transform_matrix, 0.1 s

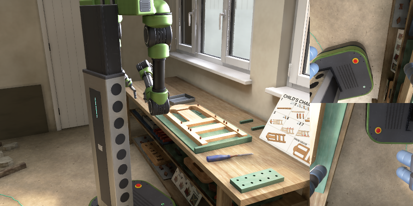R 280 91 178, 0 0 -100, -99 -11 0, 90, tips 0 -54 146, 12 52 147, -12 53 146. L 276 401 114, 0 0 -100, 94 -35 -1, 111, tips 0 65 146, 12 -63 147, -12 -63 147. Base. Camera -853 -1361 774, 59 74 -32, 78 -63 -3
right matrix: 0.112 -0.994 -0.003 0.280 -0.994 -0.112 0.003 0.091 -0.003 0.003 -1.000 0.178; gripper: 0.090; thumb: 0.000 -0.054 0.146; index: 0.012 0.052 0.147; middle: -0.012 0.053 0.146
left matrix: 0.353 0.935 -0.005 0.276 0.935 -0.353 0.004 0.401 0.002 -0.006 -1.000 0.114; gripper: 0.111; thumb: 0.000 0.065 0.146; index: 0.012 -0.063 0.147; middle: -0.012 -0.063 0.147
base: 0.000 0.000 0.000

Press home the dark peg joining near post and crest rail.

done
